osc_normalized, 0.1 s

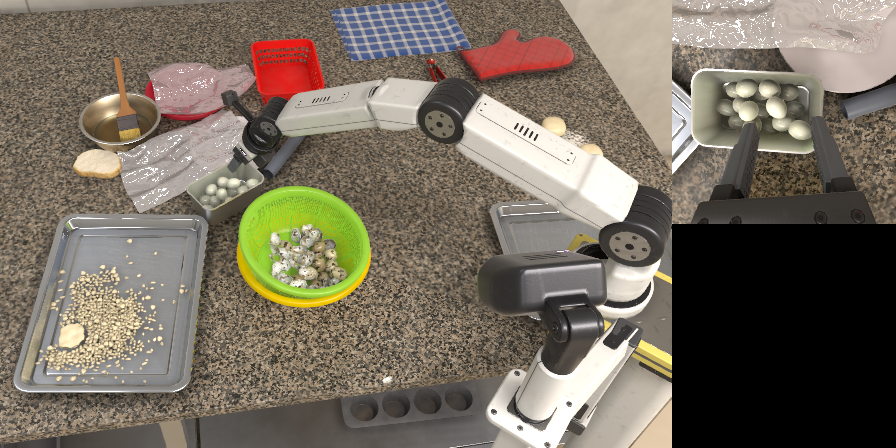R 816 57 114, 49 -3 -87, -7 -100 0, 42. Camera 105 828 1134, 35 -55 -76, -82 -57 5

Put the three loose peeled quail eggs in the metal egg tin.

[-0.056, -0.152, 0.015, -0.003, 0.004, -0.072, -0.24]
